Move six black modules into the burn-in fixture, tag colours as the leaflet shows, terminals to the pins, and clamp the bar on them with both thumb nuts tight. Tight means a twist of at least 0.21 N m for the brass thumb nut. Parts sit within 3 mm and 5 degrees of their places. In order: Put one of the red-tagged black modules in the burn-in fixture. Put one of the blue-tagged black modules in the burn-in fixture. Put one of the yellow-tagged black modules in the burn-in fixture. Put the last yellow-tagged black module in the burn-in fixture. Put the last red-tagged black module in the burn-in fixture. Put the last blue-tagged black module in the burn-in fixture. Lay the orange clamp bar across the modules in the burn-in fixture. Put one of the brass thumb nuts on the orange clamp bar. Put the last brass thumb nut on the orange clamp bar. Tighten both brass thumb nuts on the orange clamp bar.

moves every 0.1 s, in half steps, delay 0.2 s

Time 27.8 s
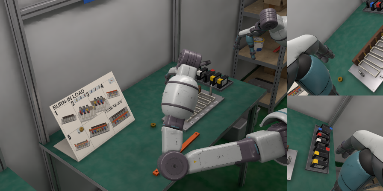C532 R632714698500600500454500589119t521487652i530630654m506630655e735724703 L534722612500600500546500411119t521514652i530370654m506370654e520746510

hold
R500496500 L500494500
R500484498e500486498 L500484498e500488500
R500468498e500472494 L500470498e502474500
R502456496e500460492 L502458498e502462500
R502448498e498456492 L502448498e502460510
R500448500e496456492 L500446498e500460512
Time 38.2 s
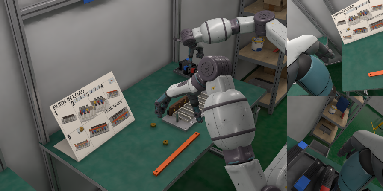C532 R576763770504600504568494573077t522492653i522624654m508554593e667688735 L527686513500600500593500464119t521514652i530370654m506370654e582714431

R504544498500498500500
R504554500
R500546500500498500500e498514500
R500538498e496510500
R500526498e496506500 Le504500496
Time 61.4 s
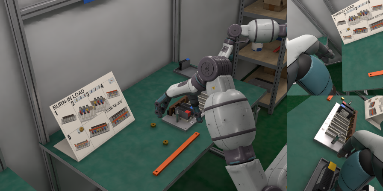C532 R615763732504600505430506428076t521492653i522622655m509554592e738705734 L526686513500600500593500464119t521514652i530370654m506370654e583713431

R500550500
R500546500
R500536500
R500526500
R500514500
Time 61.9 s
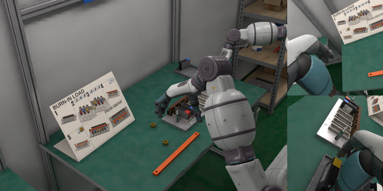C532 R615772732505600505430507428076t521492653i522622655m509554592e737705734 L526686513500600500593500464119t521514652i530370654m506370654e583713431

hold
hold
Ri499501500
Rt500504500i499497500
Rt500507500i500493500
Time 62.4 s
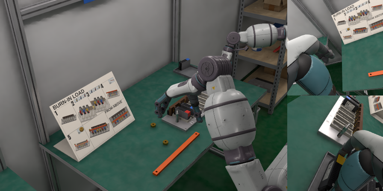C532 R615776732505600505431507428076t521492653i522622655m509554592e737705734 L527686513500600500593500464119t521514652i530370654m506370654e583713431

Rt500509499i500491499
Rt500510499i500492499
Rt500499500i500502500
Rt500505501i500495501m500500499
Rt500513501i501487501m500500496
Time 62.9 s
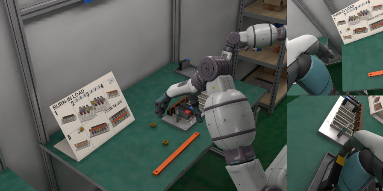C532 R615776732504600505431507428060t521502653i521612654m509554592e737705734 L527686513500600500593500464119t521514652i530370654m506370654e583713431

Rt501520500i502480500
Rm500500496
Rm500500496
Ri501483500m500500496
Rm500500496
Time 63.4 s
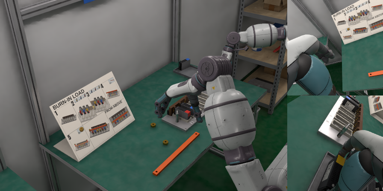C532 R615776732504600505430506428058t522504654i522611655m509554587e737705734 L527686513500600500593500464119t521514652i530370654m506370654e583713431

Rm500500496
hold
Rm500501497
R500492500
R500482500
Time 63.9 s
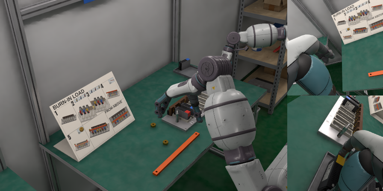C532 R615776732504600505430506428058t522504653i522611655m509554581e737705734 L527686513500600500593500464119t521514652i530370654m506370654e583713431

R500466498
R500454498
R500438500m500501499
R500434500
R500442500
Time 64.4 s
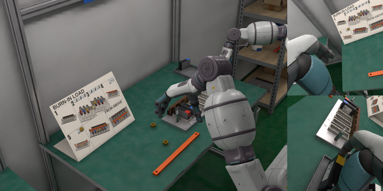C532 R615768732504600505431506428059t522504653i522611655m509555580e737705734 L527686513500600500593500464119t521514652i530370654m506370654e583713431

R500458500
R500478500
hold
hold
hold
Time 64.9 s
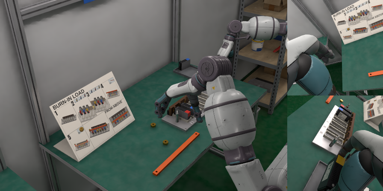C532 R615757732504600505430506428059t522504653i522611655m509556579e738704734 L527686513500600500593500464119t521514652i530370654m506370654e583713431

R500498500
R496494488500496500500
R490488468500490498500
R482482442502480498500
R476476420502470498500
R472472406502460498500
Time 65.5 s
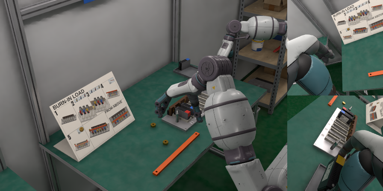C532 R614756728505600505434507425059t522504653i522611655m509556579e736703734 L527686513500600500593500464119t521514652i530370654m506370654e583713431

R470472400504452498500e430466518 Le500500498
R470472400504446498500
R466468398504440498500
R462474400504438498500
R456486410504440498500
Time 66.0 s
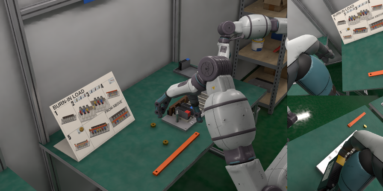C532 R607749703503599511470511405059t522504653i522611655m509556579e721697738 L527686513500600500593500464119t521514652i530370654m506370654e583713431

R448492416504440498500e372450499
R438498422504440500500e364452491
R428506430504440502500e360460483
R422516438504442502500e358472475
R416522444504444502500e358480467
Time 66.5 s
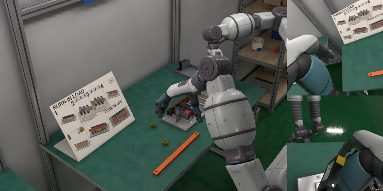C532 R593746681496599515524516404059t522504653i522611655m509556579e690684739 L527686513500600500593500464119t521514652i530370654m506370654e583713431

R412524446504446502500e364488461
R412524448504452504500e372494455
R420524450504460504500e390496456
R434524458502470504500e414502462
R450524468502480504500e436508470
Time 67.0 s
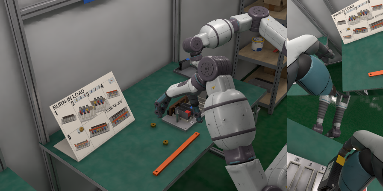C532 R570753666487598514566519427059t522504653i522611655m509556579e654679730 L526686513500600500593500464119t521514652i530370654m506370654e583713431

R468520482502490502500e460506480
hold
hold
hold
hold
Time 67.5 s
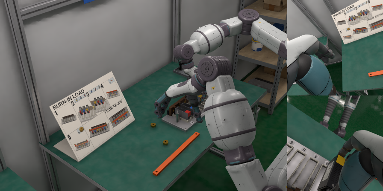C532 R561757660484598513574521436059t522504653i522611655m509556579e639680722 L526686513500600500593500464119t521514652i530370654m506370654e583713431

hold
R500518504500500502500
R500536508
R500546508500500502500
R498542506e498518502
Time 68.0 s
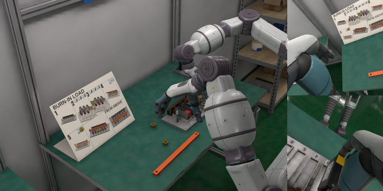C532 R561760660483598513574521436059t522504653i522611655m509556579e639681723 L526686512500600500593500464119t521514652i530370654m506370654e583713431

R498538504e496512500
R496530502e494508498
R498522500
R500516500t500513500i501487500
R500508500t500504500i500496500
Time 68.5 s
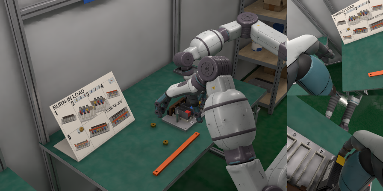C532 R560770662483598513574522436059t522504653i522611655m509556579e638686723 L526686513500600500593500464119t521514652i530370654m506370654e583713431

Rt500500501i500501500
Rt500499500
hold
Rt500499500i500500501
Rt500497500i500503500
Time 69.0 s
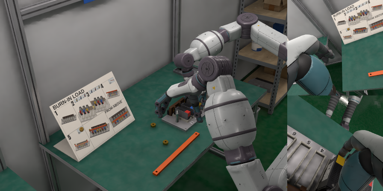C532 R560771662482597514574523436062t522503654i521613655m509556579e638686723 L527686512500600500593500464119t521514652i530370654m506370654e583713431

Rt500493500i500507500m500499504
Rt500493500m500498508
Rt500494500m500498509
R500502500m500500507
Rm500500506
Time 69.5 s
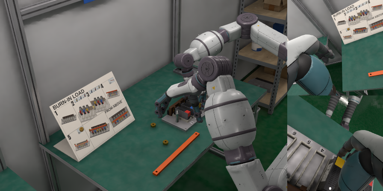C532 R560771662482597514574522436072t521494653i521620655m509554585e638687723 L527686513500600500593500464119t521514652i530370654m506370654e583713431

Rt500501500
hold
Rt500502500
R500498502t501503500
R504478508
R510456518498502500500t500499500i500503500
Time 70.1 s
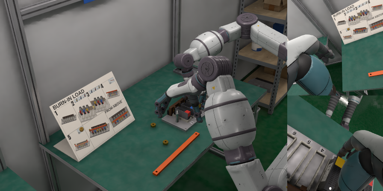C532 R560771662483598514574522436074t521493653i521620655m509554592e638687723 L527686513500600500593500464119t521514652i530370654m506370654e583713431

R524444542498514500500t500496500i500504500e550476522
R540446564498530498500e574478532
R548456584496542496500t500499500e596488540
R552466592496550496500e604502540
R550476594496556496500e606508536
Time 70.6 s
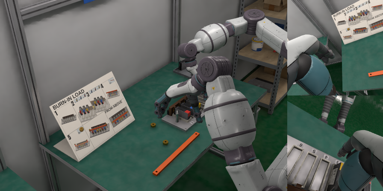C532 R566760672485598515564521426077t522491653i521623655m509554592e648683728 L526686512500600500593500464119t521514652i530370654m506370654e583713431

R550480590494560496500e612512533
R548484588494562498500e610514526
R548490588494564498500e608516520
R550496586494564498500
R550502586494564500500
